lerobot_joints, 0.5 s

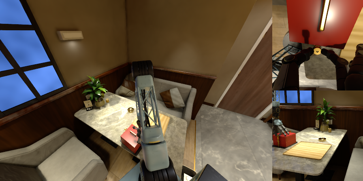R joints 27 42 -5 142 -38 -5 75, 383 -197 161, 0 0 -100, 38 -92 0, 22, tips 0 -25 175, 30 122 159, 0 20 177, -30 122 159. Torso joints 668. Base. Camera 12 150 1090, 67 -50 -55, -60 -80 0
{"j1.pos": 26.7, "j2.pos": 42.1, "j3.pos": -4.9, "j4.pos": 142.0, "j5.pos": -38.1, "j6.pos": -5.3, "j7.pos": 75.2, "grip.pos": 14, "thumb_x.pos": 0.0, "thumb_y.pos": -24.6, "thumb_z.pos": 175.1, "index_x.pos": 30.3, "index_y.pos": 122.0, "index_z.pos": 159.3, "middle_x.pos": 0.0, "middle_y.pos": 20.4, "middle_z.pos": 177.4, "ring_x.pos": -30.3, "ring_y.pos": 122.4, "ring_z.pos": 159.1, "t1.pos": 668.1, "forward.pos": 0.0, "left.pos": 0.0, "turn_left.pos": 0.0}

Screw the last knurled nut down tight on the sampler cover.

{"j1.pos": 31.3, "j2.pos": 41.9, "j3.pos": -0.2, "j4.pos": 142.2, "j5.pos": -4.6, "j6.pos": -4.5, "j7.pos": 103.9, "grip.pos": 4, "thumb_x.pos": 0.0, "thumb_y.pos": -16.5, "thumb_z.pos": 173.0, "index_x.pos": 30.3, "index_y.pos": 107.3, "index_z.pos": 170.3, "middle_x.pos": 0.0, "middle_y.pos": 6.9, "middle_z.pos": 173.2, "ring_x.pos": -30.3, "ring_y.pos": 106.1, "ring_z.pos": 170.5, "t1.pos": 668.2, "forward.pos": 0.0, "left.pos": -0.1, "turn_left.pos": 0.0}
